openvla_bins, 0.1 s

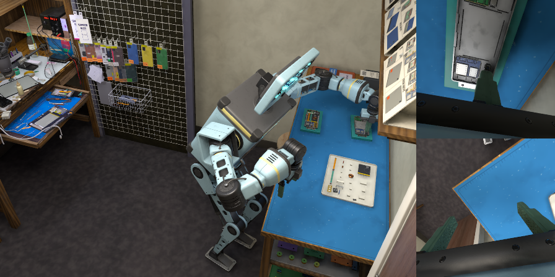R 336 201 1730, 0 76 65, 61 -51 60, 110. L 884 -51 2278, 0 76 65, 97 15 -17, 0. Base. Camera 2329, 0 -76 -65

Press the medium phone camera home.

128 128 128 128 128 128 255 128 129 128 128 128 128 1 128 128 128
